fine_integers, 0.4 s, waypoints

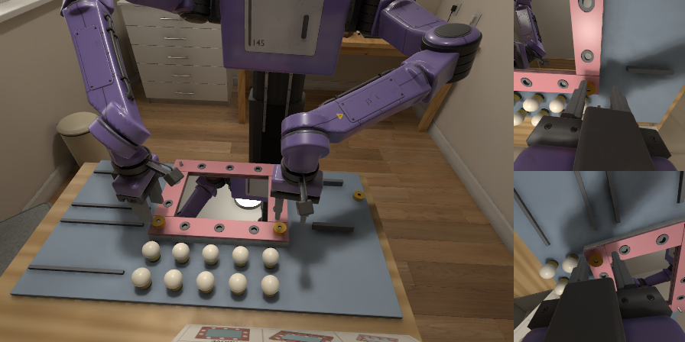R 573 -245 912, 0 0 -100, -100 6 0, 44. L 548 63 912, 1 0 -100, 7 100 0, 44. Base. Camera 920 18 1398, -71 -6 -70, -11 99 3
57276,-24533,91174,-21587,22816,-41,4390,54844,6343,91193,1060,31312,-3,4408,0,0,0

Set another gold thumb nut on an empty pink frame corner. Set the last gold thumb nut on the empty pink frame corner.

51580,-31192,90239,-25870,17785,-51,4390,48298,15457,90071,-7375,30532,5,4408,9,0,-2
